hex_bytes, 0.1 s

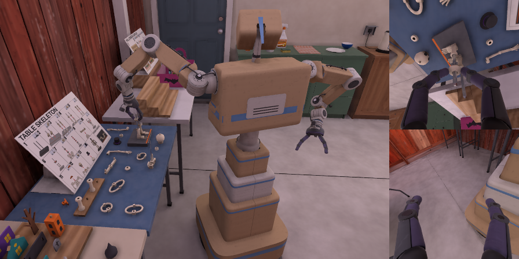R 629 827 1124, -37 51 -78, -80 26 54, 126, tips 0 -74 146, 0 74 147. L -341 718 1292, 10 97 22, -91 0 42, 22, tips 0 21 146, 0 -18 145. Base. Camera 881, 0 53 85, 100 1 0

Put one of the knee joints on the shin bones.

80080080080080080000080080080080080080082A7FD88B800800800F28800800800800800800800800800
